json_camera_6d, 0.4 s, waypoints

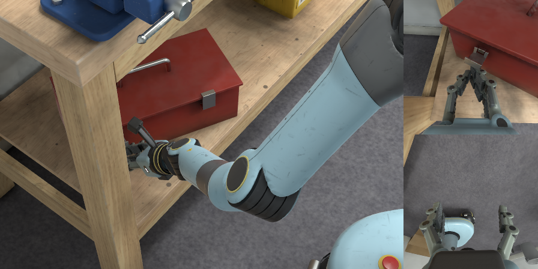R 689 -377 1518, 1 69 73, 99 -9 8, 104. L -167 51 1493, -61 1 79, 61 -63 49, 0. Camera 1276, 0 -62 -78
{"right": {"position": [0.689, -0.377, 1.518], "rotation": [-0.122, -0.720, 0.683, 0.993, -0.095, 0.077], "gripper": 0.104}, "left": {"position": [-0.167, 0.051, 1.493], "rotation": [-0.499, -0.780, -0.378, 0.611, -0.625, 0.485], "gripper": 0.000}}

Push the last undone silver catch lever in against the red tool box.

{"right": {"position": [0.689, -0.377, 1.518], "rotation": [-0.122, -0.720, 0.683, 0.993, -0.094, 0.077], "gripper": 0.104}, "left": {"position": [-0.171, 0.025, 1.473], "rotation": [-0.498, -0.781, -0.378, 0.611, -0.625, 0.486], "gripper": 0.000}}
